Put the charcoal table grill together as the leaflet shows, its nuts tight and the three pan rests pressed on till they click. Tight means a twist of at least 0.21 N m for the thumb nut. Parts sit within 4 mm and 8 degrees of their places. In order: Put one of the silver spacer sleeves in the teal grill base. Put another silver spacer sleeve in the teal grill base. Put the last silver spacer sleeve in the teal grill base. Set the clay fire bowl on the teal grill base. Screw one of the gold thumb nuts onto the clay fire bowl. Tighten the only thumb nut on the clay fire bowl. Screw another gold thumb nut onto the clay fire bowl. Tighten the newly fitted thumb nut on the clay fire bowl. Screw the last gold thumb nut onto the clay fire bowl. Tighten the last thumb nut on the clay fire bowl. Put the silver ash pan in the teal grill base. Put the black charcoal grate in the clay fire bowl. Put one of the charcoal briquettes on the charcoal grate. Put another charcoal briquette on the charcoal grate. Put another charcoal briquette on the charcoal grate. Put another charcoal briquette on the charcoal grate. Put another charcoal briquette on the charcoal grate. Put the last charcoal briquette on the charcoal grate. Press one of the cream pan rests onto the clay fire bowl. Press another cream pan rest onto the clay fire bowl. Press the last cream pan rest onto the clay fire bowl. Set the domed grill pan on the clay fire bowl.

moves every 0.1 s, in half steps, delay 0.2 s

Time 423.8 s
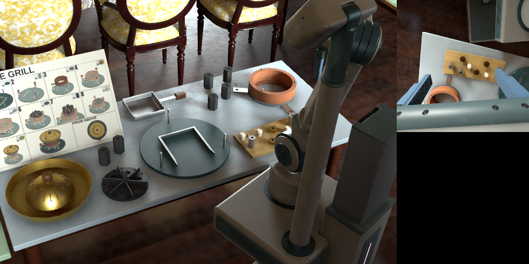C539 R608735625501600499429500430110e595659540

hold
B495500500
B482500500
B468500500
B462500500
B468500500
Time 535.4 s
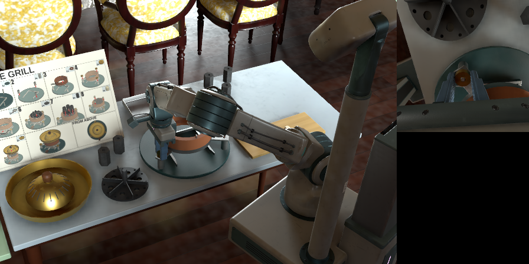C539 R481794590499600500456500590026e515697518

R500500500500548500500
R500500500500560500500
R500500500500564500500e489524483
R500500500500564500500
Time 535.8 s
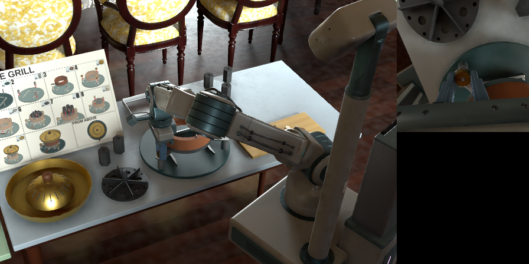C539 R481794590499600500472500596026e514699517

R500500500500560500500
R500500500500538500500
R500500500500516500500
hold
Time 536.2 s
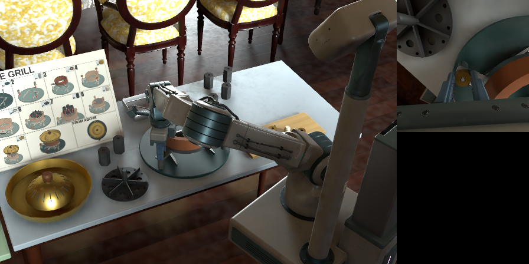C539 R481794590499600500517500599026e513703514

hold
R500500500501518502490
R500500500501534502500e496516490
R500500500500542500500
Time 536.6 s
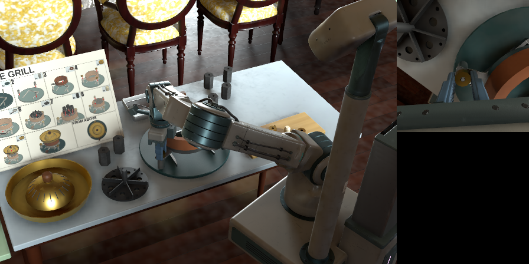C539 R481794590499600500523500597026e512704514

R500500500500540500500
R500500500500528500500
hold
hold
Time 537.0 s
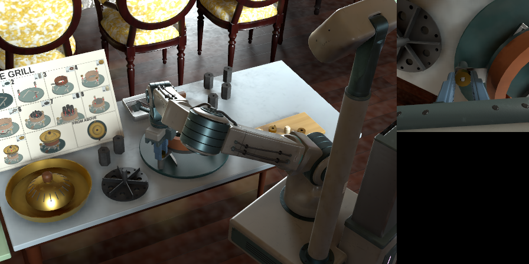C539 R481794590499600501545500589025e511706512

hold
R500500500500518500500
R500500500500536500500
R500500500500546500500e492518491
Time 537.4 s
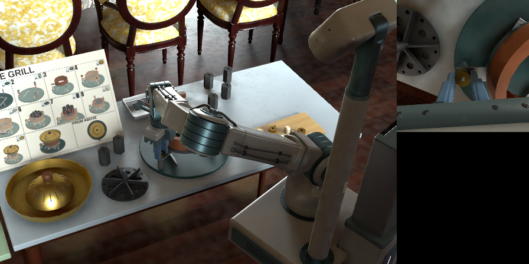C539 R481794590499600501552500586025e511707512

R500500500500544500500
R500500500501528502500
R502500499500512500500
R502500499500504500500
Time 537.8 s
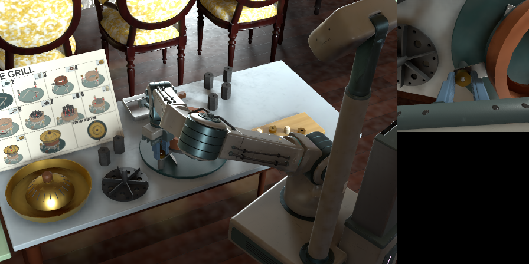C539 R481794590499600501572500569026e510709511

hold
R502500499500504500500
R502500499500518500500
R502500499500530500500
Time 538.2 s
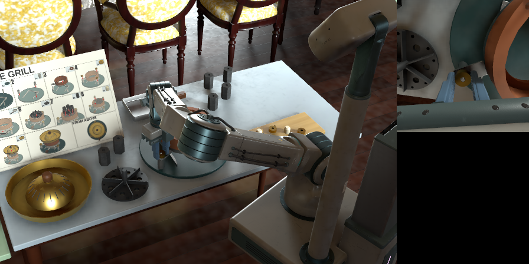C539 R481794590499600501575500566026e510710510

R503500501500524500500
R501500502
hold
hold
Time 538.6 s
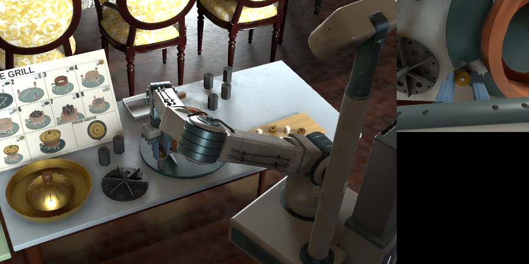C539 R482794590499600501583500555027e510711510

R501498502500502500515
R501498502500502500511
R500500500
hold
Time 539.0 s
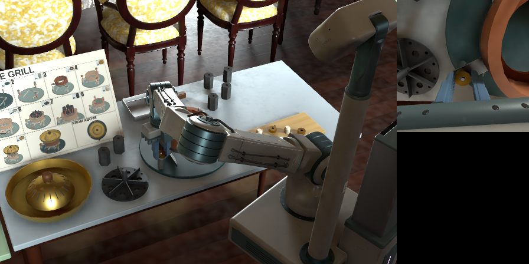C539 R482794590499600501584500554041e510711510

hold
hold
R500490500
R503476501e505494497
R503452501500494500500
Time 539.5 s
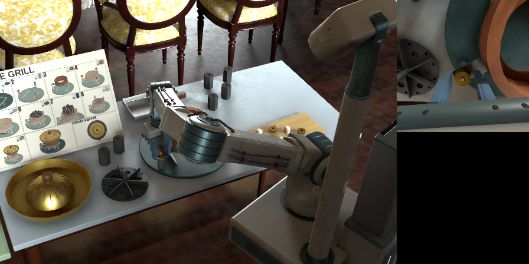C539 R482794590499600501584500554038e510711510

R504434500500488500500
R508418505500476500500
R519416514500468500500e527450513
R546436528500462500500
